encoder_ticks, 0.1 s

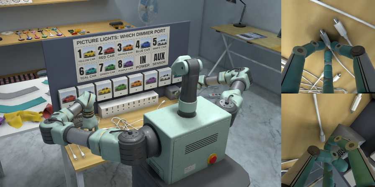R joints 100 64 -123 91 -129 38 -139, 628 -464 36, 66 -3 -75, 75 -4 66, 17, tips 0 27 99, 7 4 147, -13 6 148. L joints 81 36 -86 92 -132 109 68, 533 194 16, 0 0 -100, 68 73 0, 12, tips 0 14 147, 13 -8 147, -10 -6 147. Torso joints 284. Base. Camera -626 583 924, 76 -45 -47, -51 -86 0
3186,2776,653,3078,577,2482,462,17,0,27,99,7,4,147,-13,6,148,2968,2460,1074,3099,542,3284,2822,12,0,14,147,13,-8,147,-10,-6,147,284,0,0,2048

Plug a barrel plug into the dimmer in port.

3186,2776,653,3079,577,2483,462,17,0,27,98,7,4,147,-12,7,147,2978,2461,1075,3104,546,3292,2821,9,0,15,147,13,-8,147,-6,-3,147,284,0,0,2048
